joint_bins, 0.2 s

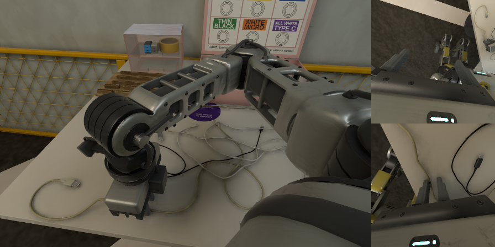R joints 82 36 -86 136 -95 94 58, 272 -94 15, 0 0 -100, 67 -74 0, 18. L joints 19 146 15 91 152 -115 14, 233 330 412, 0 0 -100, 0 -100 0, 110. Torso joints 234. Base. Head -40 42. Camera 104 -54 364, 57 -48 -67, -64 -77 0

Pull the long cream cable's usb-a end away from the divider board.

128 129 128 129 128 127 127 43 128 128 128 128 128 128 128 255 128 128 128 128 128 128
